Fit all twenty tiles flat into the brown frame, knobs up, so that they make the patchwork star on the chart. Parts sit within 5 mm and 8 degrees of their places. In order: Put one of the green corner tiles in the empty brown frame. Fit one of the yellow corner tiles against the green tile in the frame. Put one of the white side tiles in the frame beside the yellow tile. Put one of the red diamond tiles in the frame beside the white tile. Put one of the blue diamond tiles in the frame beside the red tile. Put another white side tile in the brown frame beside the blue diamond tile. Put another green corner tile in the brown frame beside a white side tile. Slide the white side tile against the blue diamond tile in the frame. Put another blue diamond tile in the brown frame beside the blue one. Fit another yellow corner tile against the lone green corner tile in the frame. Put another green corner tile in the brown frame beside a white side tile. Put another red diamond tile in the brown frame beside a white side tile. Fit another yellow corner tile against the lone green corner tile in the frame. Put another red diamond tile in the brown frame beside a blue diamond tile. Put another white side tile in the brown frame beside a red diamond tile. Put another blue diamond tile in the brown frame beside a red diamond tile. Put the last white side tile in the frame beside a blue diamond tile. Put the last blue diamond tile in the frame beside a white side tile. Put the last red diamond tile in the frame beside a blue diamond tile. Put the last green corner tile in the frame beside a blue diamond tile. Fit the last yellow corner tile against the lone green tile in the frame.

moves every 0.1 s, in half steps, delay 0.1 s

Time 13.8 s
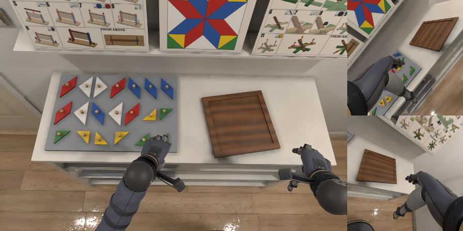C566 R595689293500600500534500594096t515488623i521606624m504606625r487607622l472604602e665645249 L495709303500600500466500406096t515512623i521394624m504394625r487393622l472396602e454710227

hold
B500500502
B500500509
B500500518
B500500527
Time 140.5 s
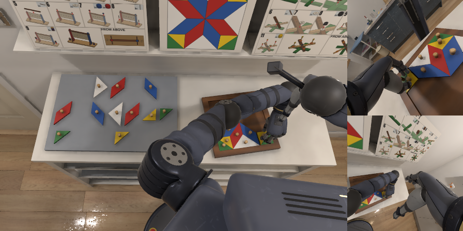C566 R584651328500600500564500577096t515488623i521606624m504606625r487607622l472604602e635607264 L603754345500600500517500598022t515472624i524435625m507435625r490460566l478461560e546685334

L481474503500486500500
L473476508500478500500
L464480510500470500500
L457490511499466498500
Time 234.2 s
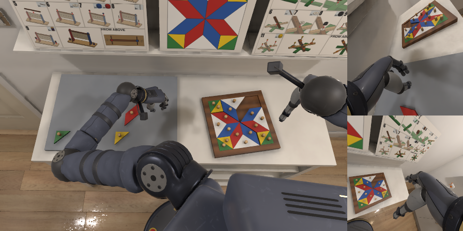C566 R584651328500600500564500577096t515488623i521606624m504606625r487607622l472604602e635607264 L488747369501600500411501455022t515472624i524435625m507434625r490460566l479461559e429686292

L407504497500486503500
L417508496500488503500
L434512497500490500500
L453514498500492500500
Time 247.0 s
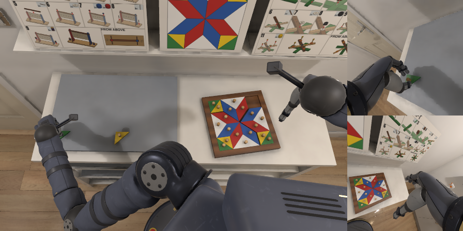C566 R583651328500600500564500577096t515488623i521606624m504606625r487607622l472604602e635607264 L386751343500600500564500423022t515472625i524435626m507434626r490460566l479461559e441696254

hold
hold
L500500500
hold
hold
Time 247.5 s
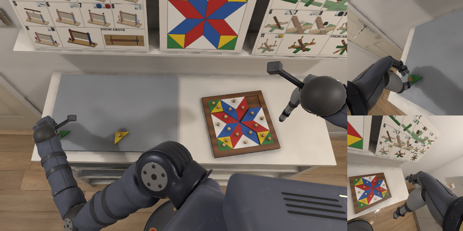C566 R583651328500600500564500577096t515488623i521606624m504606625r487607622l472604602e635607264 L385752342500600500564500423022t515472625i524435626m507434626r490460566l479461559e441696255

L502512499
L502524499t500494500i500505500m500506500
L502526499t500493500
L500520500i500506500m500507500
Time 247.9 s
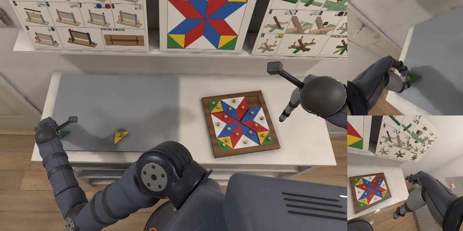C566 R583651328500600500564500577096t515488623i521606624m504606625r487607622l472604602e635607264 L385755342500600500564500423017t515469625i524437626m507437626r490460566l479461559e441697255

L500512500t500494499i500506499m500507499
Lt500494499i500506499m500507499
Lt500499499i500505500m500501499
Lt500497499i499500500m499502499
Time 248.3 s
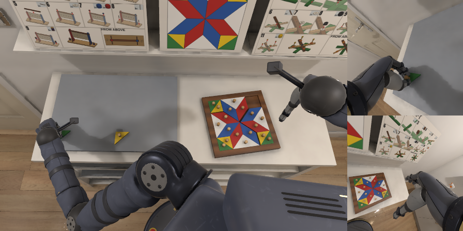C566 R583651328500600500564500577096t515488623i521606624m504606625r487607622l472604602e635607264 L385757342500600500564500423007t515465625i524443625m507443626r490460566l479461559e442698256

L502498499t500496499m499503499r500500498l500500499
L502490499t500495499l500500498
L502482499t500496499r500500498
L503472500r500499498
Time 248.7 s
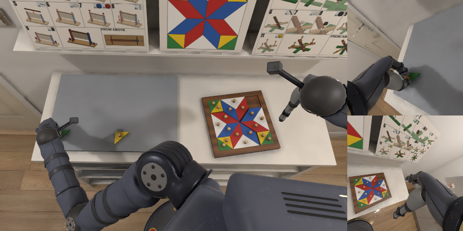C566 R583651328500600500564500577096t515488623i521606624m504606625r487607622l472604602e635607264 L385756342500600500564500423007t515464625i523442625m506443626r490460565l479461558e442698255

L507466502
L519468507500504500500
L536476511500506500500
L560488517500510500500
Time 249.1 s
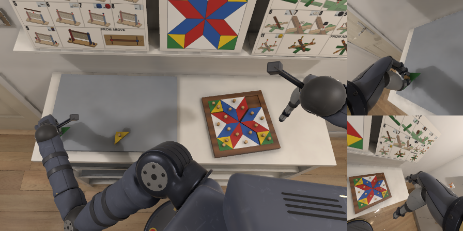C566 R583651328500600500564500577096t515488623i521606624m504606625r487607622l472604602e635607264 L388749343500600500563500422007t515464625i523442625m506443626r490459563l479461557e441696254

L577496520499514498500
L591500524499518498500
L599502525502520499500
L602502522502520499500
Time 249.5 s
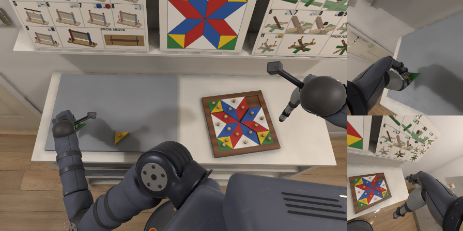C566 R583651328500600500564500577096t515488623i521606624m504606625r487607622l472604602e635607264 L406748348500600500553500415007t515464625i523442625m506443626r490459563l479461557e444698252

L604500521500520500500
L603500524500520500500
L603500526499520498500
L605500522499520498500
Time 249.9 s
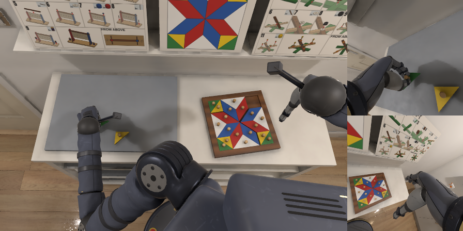C566 R583651328500600500564500577096t515488623i521606624m504606625r487607622l472604602e635607264 L429748353499600500540500408007t515464625i523442625m506443626r490459563l479461557e449702250

L607498518502520499500
L608496520502520499500e503510513
L609496521499520498500e479494524
L605498519499520498500e481498530
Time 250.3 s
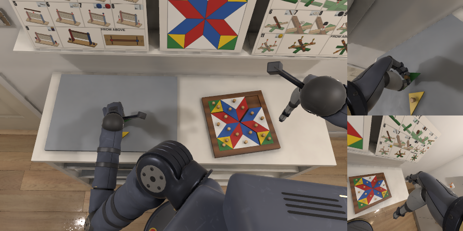C566 R584651328500600500564500577096t515488623i521606624m504606625r487607622l472604602e635607264 L453748357500600500525500403007t515464625i523442625m506443626r490459563l479461557e452706253

L601500521500520500500e496512535
L601500523500520500500e500516545
L603498526500518497500e507520553
L605498528499518498500
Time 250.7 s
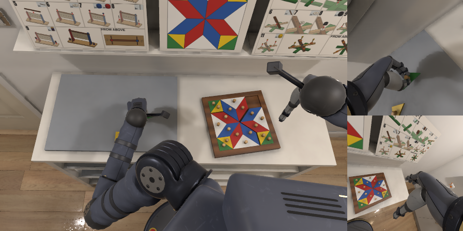C566 R583651328500600500564500577096t515488623i521606624m504606625r487607622l472604602e635607264 L476748362499600500510500401007t515464625i523442625m506443626r490459563l479461557e450708261

L605496528500520500500
L602498522500520500500
L601502518500520500500
L598502518502520499500
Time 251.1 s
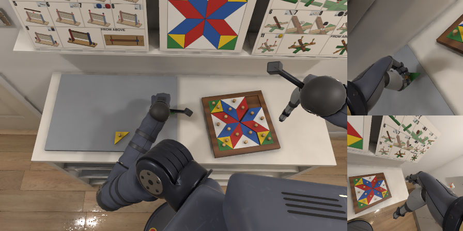C566 R583651328500600500564500577096t515488623i521606624m504606625r487607622l472604602e635607264 L499748368499600500495500400007t515464625i523442625m506443626r490459563l479461557e456714274

L598500518500520497500
L605498522499520498500
L609500524500520500500
L605502525500520500500
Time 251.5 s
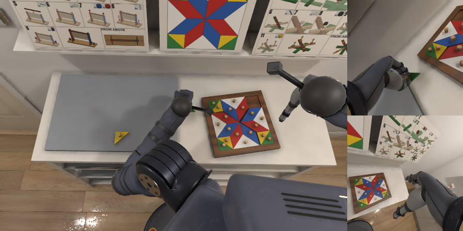C566 R583651328500600500564500577096t515488623i521606624m504606625r487607622l472604602e635607264 L522748372500600500480500402007t515464625i523442625m506443626r490459563l479461557e465719287

L599502525502520499500
L601500523502520499500
L604498521499520498500
L604496521499518498500
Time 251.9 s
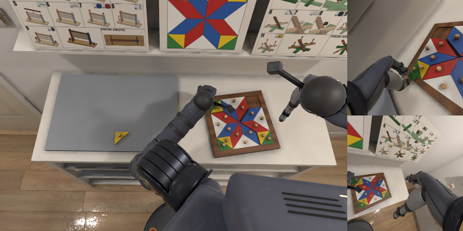C566 R583651328500600500564500577096t515488623i521606624m504606625r487607622l472604602e635607264 L545748378499600500465500406007t515464625i523442625m506443626r490459563l479461557e479722300

L604498521502518499500
L604500521502520499500
L604498521502520499500
L605496522502520499500
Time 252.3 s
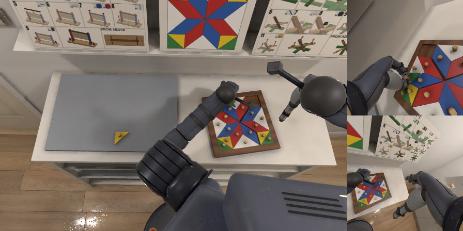C566 R584651328500600500564500577096t515488623i521606624m504606625r487607622l472604602e635607264 L568748382499600500452500413007t515464625i523442625m506443626r490459563l479461557e495721310

L605494522502520499500
L598496520499518498500e561468548
L587500517499516498500e546464550
L564502515502512499500e536472535
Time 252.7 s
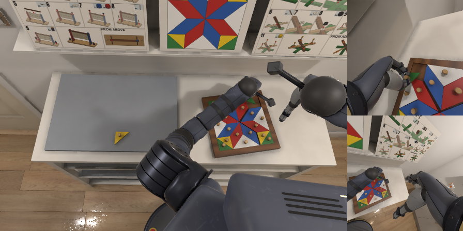C566 R584651328500600500564500577096t515488623i521606624m504606625r487607622l472604602e635607264 L591747387499600499439499420007t515464625i523442625m506443626r490459563l479461557e511715321

L546506513502508499500e527478524
L529510506500506497500e514482519
L517514504e503490513
L505520503
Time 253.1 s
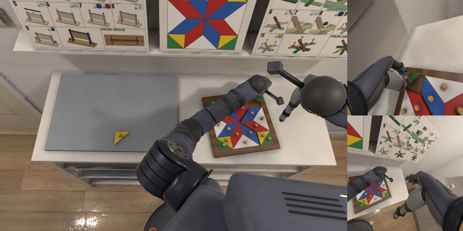C566 R584651328500600500564500577096t515488623i521606624m504606625r487607622l472604602e635607264 L600749389500600500435500424007t515464625i523442625m506443626r490459563l479461557e517709327

L498522501500500500500
L499518498
L500514500
L500508500
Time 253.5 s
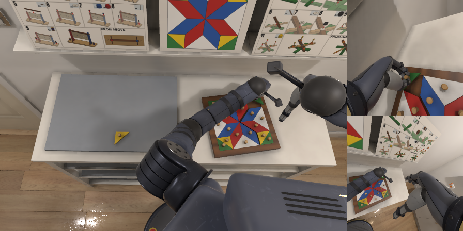C566 R583651328500600500564500577096t515488623i521606624m504606625r487607622l472604602e635607264 L601753390500600500434500424007t515464625i523442625m506443626r490459563l479461557e517709328

L501502502
hold
L500500500
hold
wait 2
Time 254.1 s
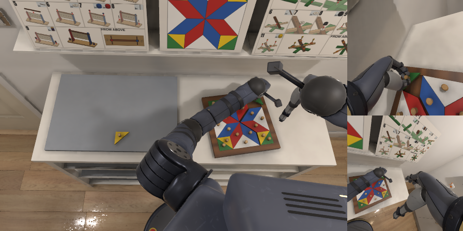C566 R584651328500600500564500577096t515488623i521606624m504606625r487607622l472604602e635607264 L601754390500600500435500424007t515464625i523442625m506443626r490459563l479461557e518709328

L499502498500516500500
L496504498500528500500
L497506500500520500500
L499508498
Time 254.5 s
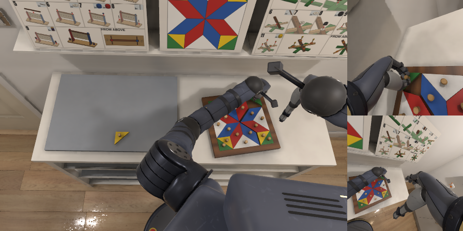C566 R584651328500600500564500577096t515488623i521606624m504606625r487607622l472604602e635607264 L600755390500600500426500433007t515464625i523442625m506443626r490459563l479461557e516709329

L499510498
L499510498
L501506502
L504504505
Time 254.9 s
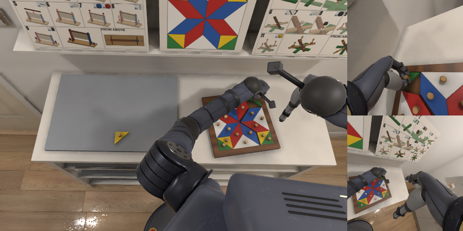C566 R584651328500600500564500577096t515488623i521606624m504606625r487607622l472604602e635607264 L600757390500600500425500434007t515464625i523442625m506443626r490459563l479461557e515709329

L505502506
L505500506
hold
L500502500t499497499m500501499l500500499
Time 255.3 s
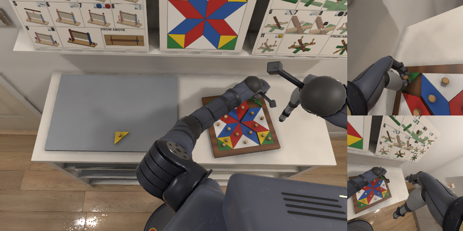C566 R583651328500600500564500577096t515488623i521606624m504606625r487607622l472604602e635607264 L601757391500600500425500434007t515465625i523442625m506444626r490459563l479461557e517708330

Lt500499500
L499502498t500501500i500499500m500499500l500500501
Lt500502500i500497500m500497500l500500501
Lt500503499i500496500m500496500
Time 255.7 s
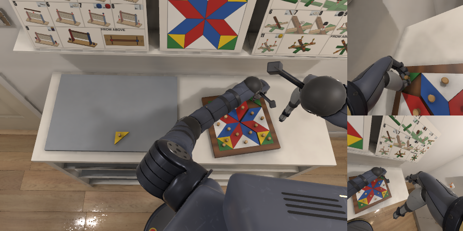C566 R584651328500600500564500577096t515488623i521606624m504606625r487607622l472604602e635607264 L601758390500600500425500434009t515466625i523442625m506443626r490459563l479461557e517708329

L499500498t500504500i500495500m500495500
Lt500505500i500495500m500493500r500500502l500500501
hold
Ll501500501
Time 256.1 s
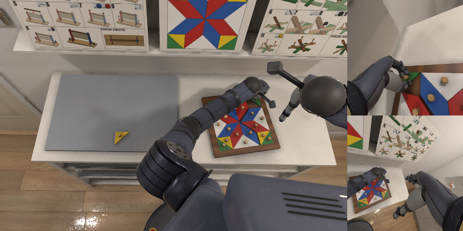C566 R584651328500600500564500577096t515488623i521606624m504606625r487607622l472604602e635607264 L601758390500600500425500434020t515471625i523436625m506436626r490459564l478461558e516708329

L500498500r500501502l501500501
L500492500
L500486500i501500500
L496478498
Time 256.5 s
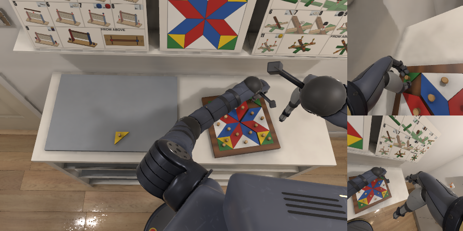C566 R584651328500600500564500577096t515488623i521606624m504606625r487607622l472604602e635607264 L601757390500600500425500434022t515472625i523435625m506434626r490460566l479461559e516708329

L489472496
L475470490500502500500
L457472482500504500500
L436478479500504500500
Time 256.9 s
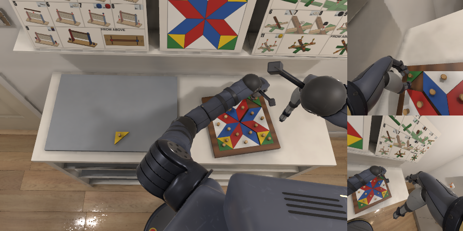C566 R584651328500600500564500577096t515488623i521606624m504606625r487607622l472604602e635607264 L597751389500600500424500435022t515472625i524435625m506434626r490460566l479461559e513709330

L421482477500506500500
L408492472498508501500
L401500470497506500500
L400502468497506500500
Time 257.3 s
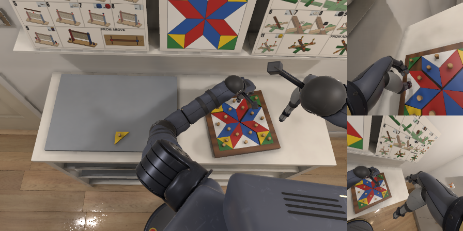C566 R584651328500600500564500577096t515488623i521606624m504606625r487607622l472604602e635607264 L581748384500600501422500438022t515472625i524435625m506434626r490460566l479461559e495712327

L400500468500508500500
L401500467500508500500
L403502465498508501500
L406500466498506501500
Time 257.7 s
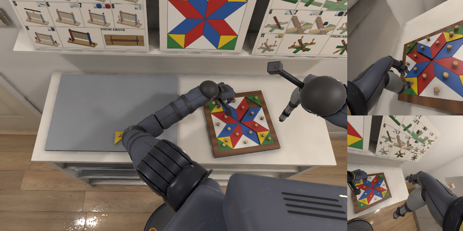C566 R584651328500600500564500577096t515488623i521606624m504606625r487607622l472604602e635607264 L559748377501600501419501442022t515472625i524435625m506434626r490460566l479461559e472711321

L407496464498506501500
L406496468498508501500
L403496471500508500500
L401498472500506500500
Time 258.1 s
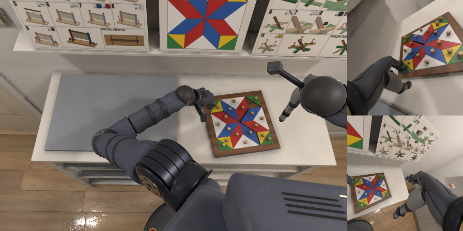C566 R584651328500600500564500577096t515488623i521606624m504606625r487607622l472604602e635607264 L535747369500600501415500447022t515472625i524435625m506434626r490460566l479461559e450702314

L401502470498506501500
L403504468498508501500e435440448
L403506468498508501500
L398504469498506501500
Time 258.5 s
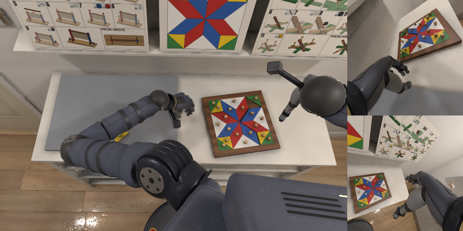C566 R583651328500600500564500577096t515488623i521606624m504606625r487607622l472604602e635607264 L513747362500600501412501452022t515472625i524435625m506434626r490460566l479461559e432687303

L396500469498506501500e464462423
L397500468498506501500e488500401
L399504467500508500500e508528394
L401506467500508500500e522538404
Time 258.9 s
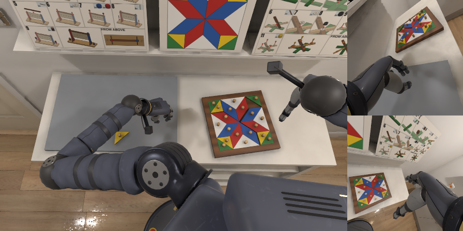C566 R583651328500600500564500577096t515488623i521606624m504606625r487607622l472604602e635607264 L490747355500600500410500456022t515472625i524435625m506434626r490460566l479461559e425680286

L401504467498506501500e531540417
L401502467498508501500e537540430
L401504467498508501500e540542449
L408508469498506501500e531530465
